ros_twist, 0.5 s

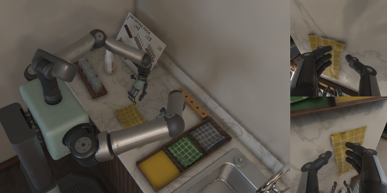R 541 -136 974, -29 23 -93, -95 8 31, 36, tips 0 -27 145, 23 26 147, 0 26 146, -23 26 147. L 567 105 967, -33 -17 -93, 94 -8 -32, 36, tips 0 27 145, 23 -26 147, 0 -26 147, -23 -26 147. Base. Camera -124 -770 2320, 42 49 -76, 81 -58 8

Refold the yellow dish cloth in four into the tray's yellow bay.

right_twist: {linear: {x: -0.007, y: 0.007, z: 0.010}, angular: {x: -0.02, y: -0.01, z: -0.10}}
right_gripper: {position: 0.030}
right_thumb: {thumb_x: 0.000, thumb_y: 0.007, thumb_z: -0.001}
right_index: {index_x: 0.000, index_y: -0.005, index_z: 0.000}
right_middle: {middle_x: 0.000, middle_y: -0.002, middle_z: 0.000}
right_ring: {ring_x: 0.000, ring_y: -0.005, ring_z: 0.000}
left_twist: {linear: {x: -0.005, y: 0.004, z: 0.007}, angular: {x: 0.00, y: -0.03, z: -0.10}}
left_gripper: {position: 0.042}
left_thumb: {thumb_x: 0.000, thumb_y: 0.010, thumb_z: 0.000}
left_index: {index_x: 0.000, index_y: -0.010, index_z: 0.000}
left_middle: {middle_x: 0.000, middle_y: -0.010, middle_z: 0.000}
left_ring: {ring_x: 0.000, ring_y: -0.010, ring_z: 0.000}
cmd_vel: {linear: {x: 0.000, y: 0.000}, angular: {z: 0.000}}
